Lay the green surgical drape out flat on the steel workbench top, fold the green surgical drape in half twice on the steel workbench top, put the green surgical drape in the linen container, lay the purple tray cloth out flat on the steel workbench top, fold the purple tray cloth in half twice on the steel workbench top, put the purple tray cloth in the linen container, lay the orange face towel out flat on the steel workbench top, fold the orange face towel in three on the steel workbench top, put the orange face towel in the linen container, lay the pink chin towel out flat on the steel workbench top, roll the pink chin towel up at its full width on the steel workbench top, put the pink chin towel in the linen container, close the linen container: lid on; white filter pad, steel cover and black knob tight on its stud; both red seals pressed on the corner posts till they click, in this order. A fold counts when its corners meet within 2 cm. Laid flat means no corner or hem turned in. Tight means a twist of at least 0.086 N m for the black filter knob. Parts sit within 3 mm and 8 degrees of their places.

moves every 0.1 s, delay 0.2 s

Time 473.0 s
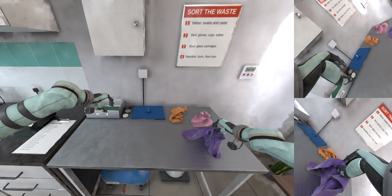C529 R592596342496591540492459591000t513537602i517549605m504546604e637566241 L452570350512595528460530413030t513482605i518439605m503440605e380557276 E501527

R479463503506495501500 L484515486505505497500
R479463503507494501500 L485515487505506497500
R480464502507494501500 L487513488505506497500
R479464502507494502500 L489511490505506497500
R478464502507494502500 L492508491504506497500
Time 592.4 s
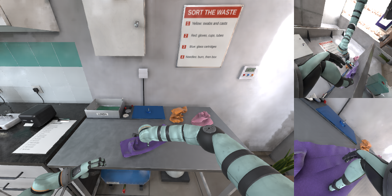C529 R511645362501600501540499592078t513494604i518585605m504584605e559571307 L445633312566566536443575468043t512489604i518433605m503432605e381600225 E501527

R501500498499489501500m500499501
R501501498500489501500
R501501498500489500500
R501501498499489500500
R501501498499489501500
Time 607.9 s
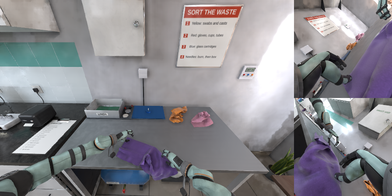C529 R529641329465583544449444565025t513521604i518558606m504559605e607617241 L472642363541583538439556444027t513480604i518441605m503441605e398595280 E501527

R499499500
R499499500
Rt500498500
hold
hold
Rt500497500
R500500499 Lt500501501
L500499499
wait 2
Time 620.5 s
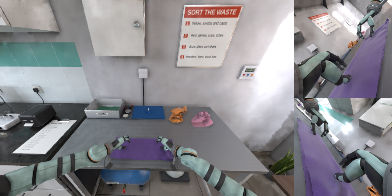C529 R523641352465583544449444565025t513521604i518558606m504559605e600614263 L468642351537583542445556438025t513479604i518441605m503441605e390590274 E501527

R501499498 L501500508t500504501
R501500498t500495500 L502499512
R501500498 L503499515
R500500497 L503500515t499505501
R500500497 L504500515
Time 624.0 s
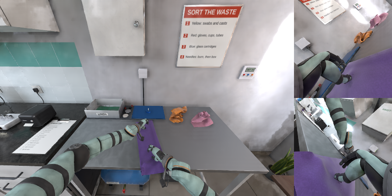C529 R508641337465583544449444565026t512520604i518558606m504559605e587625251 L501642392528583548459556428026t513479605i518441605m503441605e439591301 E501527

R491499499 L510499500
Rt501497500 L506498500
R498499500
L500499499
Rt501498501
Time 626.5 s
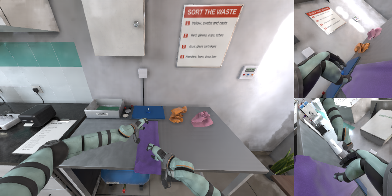C529 R508632333460581544447441561027t513520605i518559606m504560605e592623251 L498629379535580548453560435027t513480605i518441605m503441605e419584299 E501527

R503497496 L495495490500502500500
R503497497 L495496489500503500500
R503497497501499500500 L496496489501503499500
R503498496501498500500 L495496489501503499500
R503498496 L495496489
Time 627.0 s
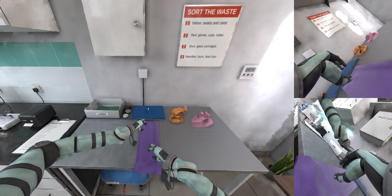C529 R510631331459580544446440559028t513519605i518559606m504560605e595622250 L495627373538580547451561438028t513481605i518440605m503440605e412582297 E501527

R503498497501499501500 L495497489500502500500
R503498497501499501500 L496497489501503499500
R503498496i500501500m500501500 L496496489501503499500
R503498496501499501500 L496497489
R503498496501498501500 L497497489501502500500
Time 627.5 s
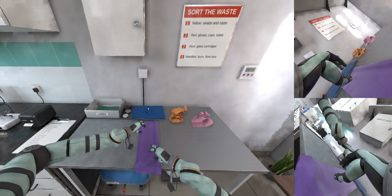C529 R511631329457579544445438557028t513519605i518560606m504560605e599620250 L493626367541578546448562441028t513481605i518440605m503440605e406583293 E501527

R503498496 L496497489501503499500
R503498497500499500500 L496498488500503499500
R502499497500499501500 L497498489500503499500
R502499496501499501500 L497498489501503500500
R503499496501499500500 L498498488501502500500
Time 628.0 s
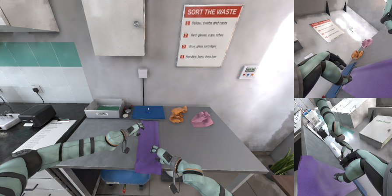C529 R513630328455578544445437555029t513519605i518560606m504560605e602619249 L491625362544578545446563444028t513481605i518440605m503440605e402584290 E501527

R503498496501498500500 L498498489501502499500t500501500i500499500m500499500
R502498496 L498498489501503499500
R502499497500499501500 L498498489
R502499497501499501500 L498499489500502499500
R502498496501499501500t500499500i500501500m500501500 L498499489500502499500
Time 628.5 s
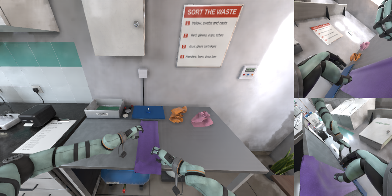C529 R514630327453577543444436553029t513519605i518560606m504560605e605617249 L490625356547576545444564448030t513482604i518439605m503439605e398586286 E501527

R502499496 L498498489501502499500
R502499497501499501500 L498499490501502499500t500501500
R502499497 L498499490501502499500
L499499492
R500498498500499500500 L500499496500501500500
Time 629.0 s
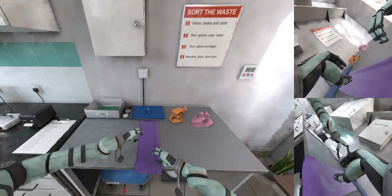C529 R515630325451575544444434551031t512518605i518561606m504561605e606616248 L489625351549575544444566450030t513482604i518439605m503439605e396588283 E501527

R500498499
hold
hold
hold
R501499498 L499498495501501500500i500499500m500499500
R502499497501499501500t500499500 L498499491501502499500
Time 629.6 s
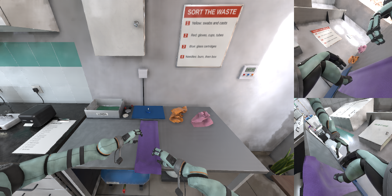C529 R515630325451576543444434551031t512518605i518561606m504561605e607615248 L489625350550575543443566451031t513483604i518439605m503439605e395588281 E501527

R502499497 L498499490
R502499497501499501500 L498500490500502499500
R502499497 L498500491
R501499497i500501500m500501500 L498500490501502499500t500501500
R501499497501499501500 L498500490501502499500
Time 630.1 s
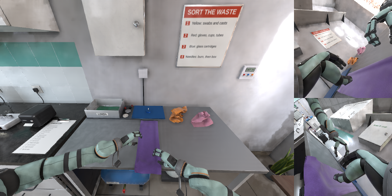C529 R516630324449574544444433549031t512517605i518561606m504561605e609615248 L488625346552574542443567453032t513483604i518438605m503438605e393590278 E501527

R501498497t500499500 L499500490501502499500i500499500m500499500
R502499496501499501500 L499500490501502500500
L499500490501502500500
R502500497500499501500 L499500489500502499500
R501500496 L499500489500502499500t500501500
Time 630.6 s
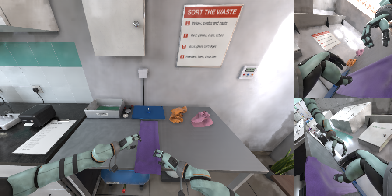C529 R517630323447573544444432547033t512517605i518562606m504562606e610614247 L487626341554573542442568456033t512483604i518438605m503438606e391593273 E501527

R501499496501499500500 L499501488501502499500
R502499496501498501500t500499500i500501500m500501500 L499501487501502499500
R502500495 L499500487501502499500
R502500495 L499501487501502499500
R501499495501499501500 L499501487500502499500
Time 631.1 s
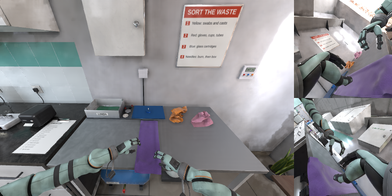C529 R517631321445572543444430546033t512517605i518562606m504562606e612612247 L486627335557572540441570459034t512484604i518437605m503437606e390597268 E501527

R501500495 L499501486500502499500i500499500m500499500
R502500495501499500500 L499501485501502499500
R502500494501499501500t501499500i500501500m500501500 L500501484501502499500t500501500
R502500493501499501500 L500502483501502499500
R502501492501498501500 L500504480501502499500t500502500i500499500m500499500
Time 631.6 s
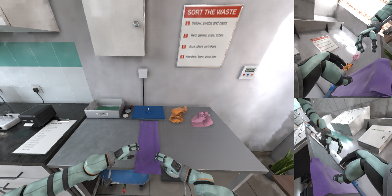C529 R518631319444571543444429543035t512516605i518563606m504563606e614611245 L486628327560570539441571462035t512484604i518437605m503437606e388601260 E501527

R502504487501498502500t500498500i500501500m500501500 L502509474501501498500
R502506483501498502500 L505515469501500498500t500502500i500498500m500498500
R502509482502497502500i500502500m500501500 L506518470502500497500e516529457
R502513486502497503500 L505521476502500497500t500502500i500498500m500498500e523532455
R501518493502498504500t500497500i500503500m500503500 L504523488502500497500t501502500i500498500m500498500e531531459
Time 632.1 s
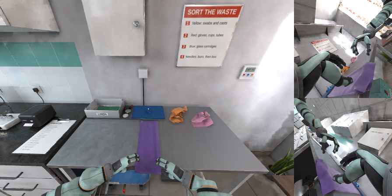C529 R519634313441568542445427541038t513514605i518564606m504565606e615610241 L487633315562568539442573464038t512486604i518436605m503435606e389608248 E501527

R500521499504499505500t500498500i500501500m500501500 L503523498503500495500t501502500e536528468
R499518502504500505500t500497500i500503500m500503500 L501519502503500494500t500503500i500497500m500498499e533520478
R499515504503500504500 L501514504503500495500t500502500e526514487
R496508507 L503506507e516509499
R495502511500500501500 L505501510m500499500e507504509
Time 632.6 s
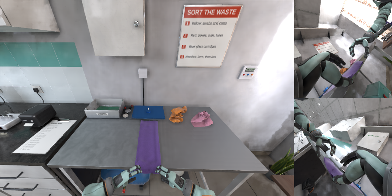C529 R519644311434560545451420534043t513511605i518568606m504567606e612613241 L489646310569560542449580469044t513489604i518432605m503433605e409624227 E501527

R494499514 L506499513e505502514
R493499515 L507499515i499500500e505502515
R494499512 L506499512e504502513
R496498508t500504500i500497500m500497500 L504498508t500497500i500503500m500502500e502501509
R500496502t500506500i500495500m500495500 L500496503t500495500i500505500m500505500e500499504
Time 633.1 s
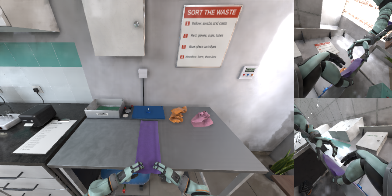C529 R516646317432558545452419534045t513511605i518569606m504568606e610614247 L492647316569558543450581470046t513490604i518431605m503431605e412626233 E501527

R502495498i500493500m500494500 L497495498t500495500i500505500m500507500e497499499
R503495496t500506500m500494500 L497495496t500495500i500505500m500504500e496499497
R503497496t500505500i500494500m500495500 L497496496t500496500i500504500m500504500e497499498
Rt500506499i500496499m500498499 Lt500496500i500504500m500504500e498499499
R500498499t500502500i500497500m500498500 Lt500501500i500499500m500500501
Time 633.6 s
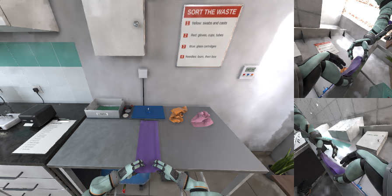C529 R516644319433558545452419534034t513516605i518563606m504562606e610614248 L492646318569559543450581469035t513485604i518436605m503437605e411626234 E501527

Ri500499500 Lt500495499i500503500m500501500
Rt500499500m500499500 Lt500498500i500501500m500502500
Lt500495499i500503499m500502499
Lt501490498i500506499m500504499
Lt500501500i500499500m501500500
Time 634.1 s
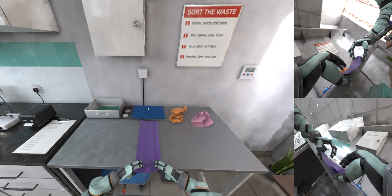C529 R517644318433558545452419534026t513520605i518559606m504559605e610614247 L491646318569559543450581469028t513480604i518440605m503440605e411625234 E501527

Lt500496499i500502500m500502500
Lt499505501i500498501m500499501
hold
Rt500498500i500502500m500502500
R500499495
R501499490
R502499487t500494500i500506500m500506500
